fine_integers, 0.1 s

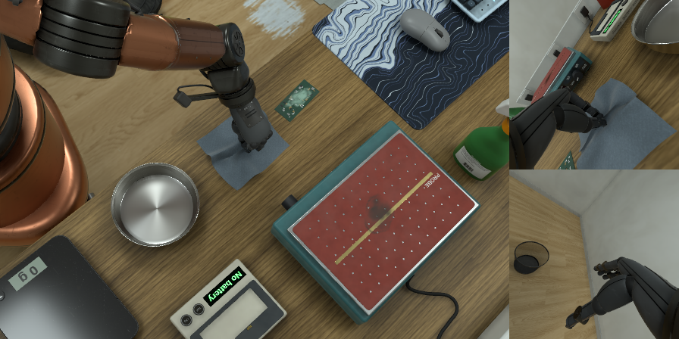R 536 15 993, 0 0 -100, 100 0 0, 81, tips 13 -10 103, 18 89 104, 3 90 105, -11 90 102. L 129 665 763, 0 0 -100, -75 -66 0, 0, tips 13 -33 106, 14 -44 106, 5 -38 53, -8 -36 47. Camera 558 632 1775, -35 4 -93, -4 100 6
53645,1527,99286,-22202,-22220,1,8060,1251,-1033,10330,1776,8897,10428,329,8961,10529,-1056,8988,10219,12885,66491,76341,-28610,12895,-5,0,1305,-3268,10564,1440,-4383,10563,545,-3783,5288,-838,-3646,4663

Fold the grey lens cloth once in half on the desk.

53650,1584,99285,-22205,-22223,3,8060,1251,-1032,10330,1776,8897,10428,329,8961,10529,-1056,8988,10219,12979,66479,77330,-28626,12903,-9,16,1353,-4730,10073,1640,-3069,10040,548,-3785,5278,-835,-3616,4680
